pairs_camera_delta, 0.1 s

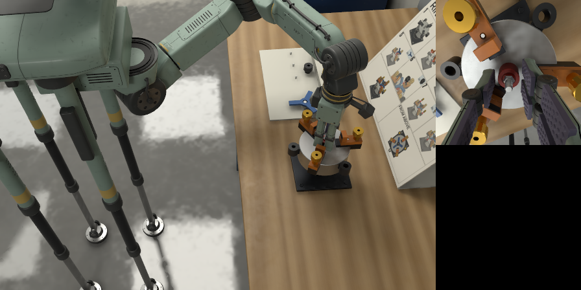R 261 -21 1114, 4 61 79, -45 72 -53, 31. Base. Camera 1009, -4 -61 -79

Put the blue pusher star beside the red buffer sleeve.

position x=-1 y=-16 z=-17
